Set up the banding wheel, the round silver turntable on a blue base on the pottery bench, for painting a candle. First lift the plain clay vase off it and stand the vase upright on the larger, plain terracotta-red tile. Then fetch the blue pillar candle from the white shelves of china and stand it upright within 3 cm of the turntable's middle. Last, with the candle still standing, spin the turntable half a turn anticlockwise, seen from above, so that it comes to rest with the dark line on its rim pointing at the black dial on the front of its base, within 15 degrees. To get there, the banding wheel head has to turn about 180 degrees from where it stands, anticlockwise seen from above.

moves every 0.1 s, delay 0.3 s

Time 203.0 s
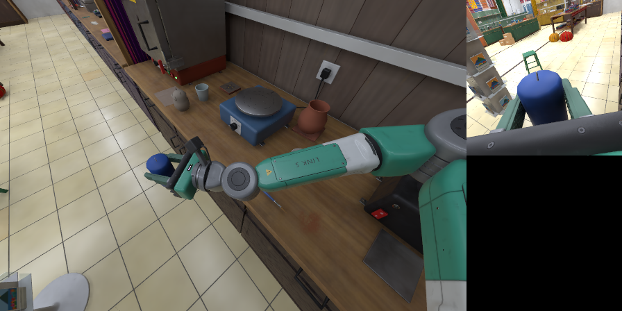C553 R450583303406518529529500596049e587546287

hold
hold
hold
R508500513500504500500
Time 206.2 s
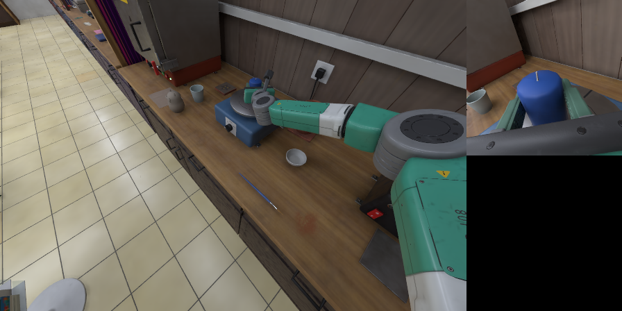C553 R523591412494518598600500506049e578551292

hold
hold
R499503500500500500526
hold
hold
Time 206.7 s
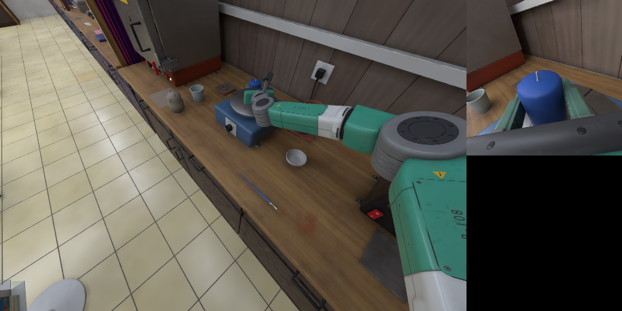C553 R523591412495517598600500506049e578552292

R500500500
R501499493
R501496481
R501493467
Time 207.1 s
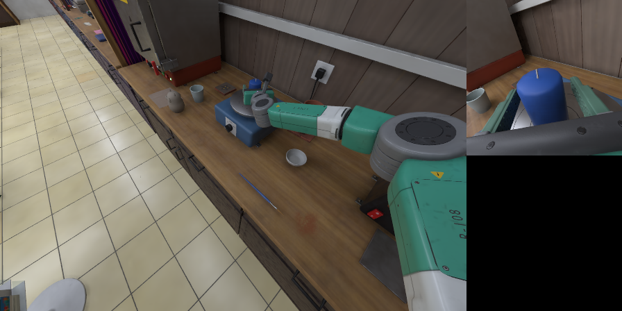C553 R523592412495517598600500505075e578552292

R499491457498500500500
R491494461494500500500e511474491
R479500477488500499500
R469505492483501499500
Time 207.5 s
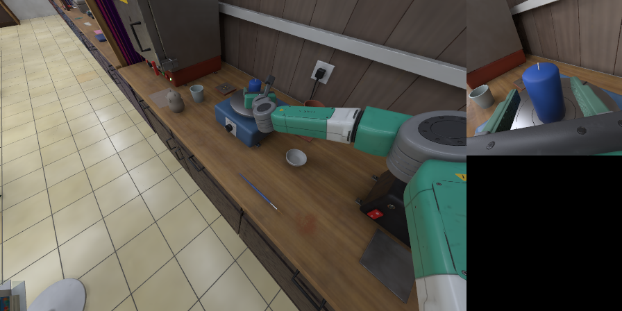C553 R523590400495518598600500505075e586547288

R466508500481501499500
R469509503481501499460
R473510508481501499460
R479510514481501499460
